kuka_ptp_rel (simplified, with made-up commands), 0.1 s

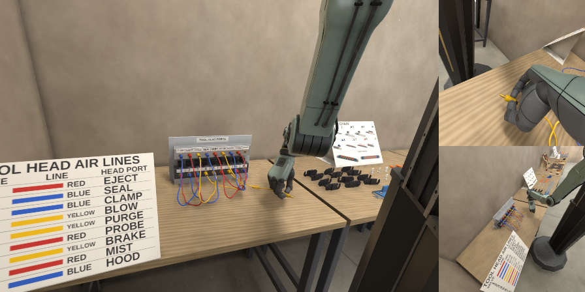R joints 79 16 67 10 -113 -143, 155 -365 52, -20 -5 -98, 36 93 -12, 0, tips 22 42 128, 25 68 130, 8 54 76, -13 51 67. Torso joints 831. Base. Camera 103 386 491, 41 -85 -32, -89 -45 6

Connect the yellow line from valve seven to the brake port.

PTP_REL {A1 1.15, A2 -0.42, A3 1.67, A4 2.49, A5 0.24, A6 5.83}
GRIP(0.0)
